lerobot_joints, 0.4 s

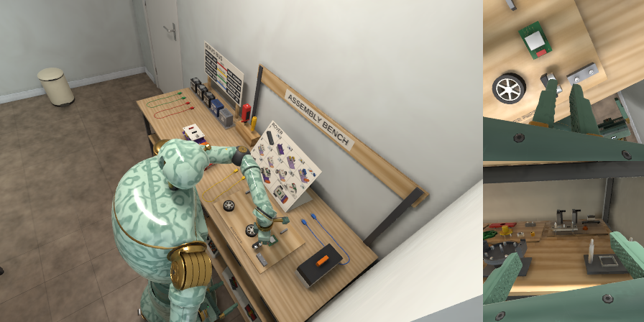R joints -19 39 -58 83 35 79 113, 208 -218 733, 96 26 -7, 27 -94 19, 110. L joints 89 -4 -92 92 -137 101 40, 393 -116 980, 14 -9 -99, -43 -90 2, 17. Torso joints 354. Base. Camera 40 -531 2033, 28 61 -74, 94 -32 9
{"right_j1.pos": -19.4, "right_j2.pos": 39.0, "right_j3.pos": -58.5, "right_j4.pos": 82.9, "right_j5.pos": 35.5, "right_j6.pos": 78.5, "right_j7.pos": 113.3, "right_grip.pos": 100, "left_j1.pos": 89.4, "left_j2.pos": -3.7, "left_j3.pos": -92.2, "left_j4.pos": 92.2, "left_j5.pos": -136.8, "left_j6.pos": 101.5, "left_j7.pos": 39.8, "left_grip.pos": 16, "t1.pos": 354.0, "forward.pos": 0.0, "left.pos": 0.0, "turn_left.pos": 0.0}

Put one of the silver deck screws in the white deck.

{"right_j1.pos": -19.4, "right_j2.pos": 38.9, "right_j3.pos": -58.5, "right_j4.pos": 82.9, "right_j5.pos": 35.5, "right_j6.pos": 78.5, "right_j7.pos": 113.2, "right_grip.pos": 100, "left_j1.pos": 85.4, "left_j2.pos": -12.7, "left_j3.pos": -96.4, "left_j4.pos": 83.2, "left_j5.pos": -137.6, "left_j6.pos": 95.5, "left_j7.pos": 33.7, "left_grip.pos": 16, "t1.pos": 354.0, "forward.pos": 0.0, "left.pos": 0.0, "turn_left.pos": 0.0}
